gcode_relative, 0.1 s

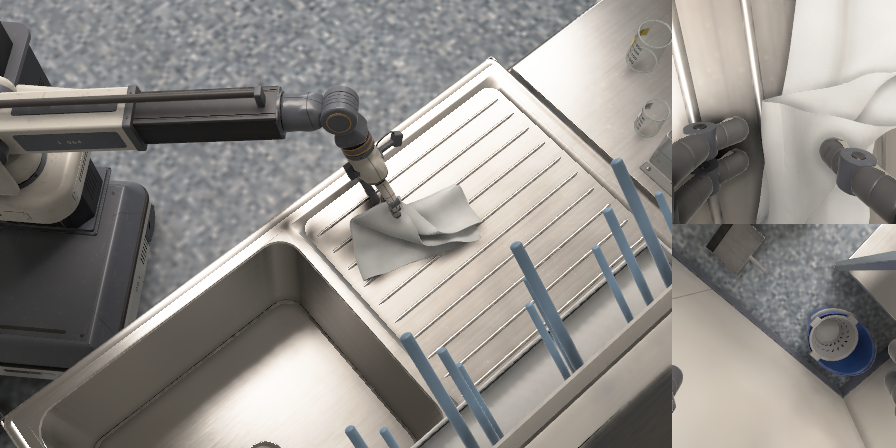R 629 23 1023, 0 0 -100, 0 100 0, 126, tips 0 -75 146, 12 74 147, -12 74 147. L 80 917 928, 26 39 -88, 74 50 44, 45, tips 0 32 145, 12 -30 146, -12 -30 147. Camera 808 888 2418, -41 -4 -91, -9 100 0

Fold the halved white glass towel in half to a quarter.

T2 G91 G1 X3.0 Y1.9 Z-0.7 A0.0 B0.0 C0.0 S45.2
